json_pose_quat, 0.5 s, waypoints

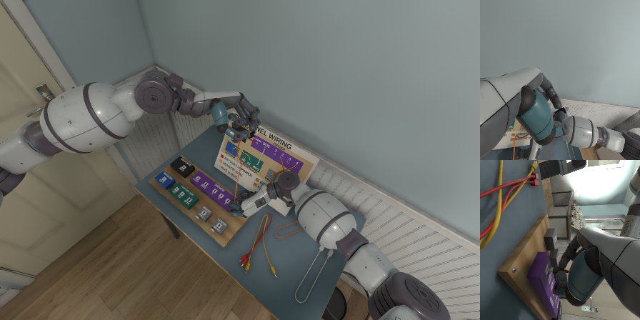R 640 -47 75, 30 75 -59, -89 44 12, 0, tips 23 42 133, 27 71 136, 9 56 78. L 635 -94 495, -39 -75 -53, -88 47 0, 1, tips 26 -41 135, 28 -69 135, 9 -56 78. Base. Camera 233 -125 910, 60 9 -80, 18 -98 3
{"right": {"position": [0.640, -0.047, 0.075], "rotation": [0.354, -0.446, 0.772, 0.281], "gripper": 0.000, "thumb": [0.023, 0.042, 0.133], "index": [0.027, 0.071, 0.136], "middle": [0.009, 0.056, 0.078]}, "left": {"position": [0.635, -0.094, 0.495], "rotation": [0.415, 0.451, -0.749, 0.252], "gripper": 0.001, "thumb": [0.026, -0.041, 0.135], "index": [0.028, -0.069, 0.135], "middle": [0.009, -0.056, 0.078]}, "base": [0.000, 0.000, 0.000]}

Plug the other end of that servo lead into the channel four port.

{"right": {"position": [0.640, -0.047, 0.067], "rotation": [0.353, -0.446, 0.773, 0.281], "thumb": [0.027, 0.060, 0.123], "index": [0.030, 0.053, 0.125]}, "left": {"gripper": 0.000, "thumb": [0.028, -0.053, 0.128], "index": [0.029, -0.062, 0.132], "middle": [0.009, -0.056, 0.077]}}
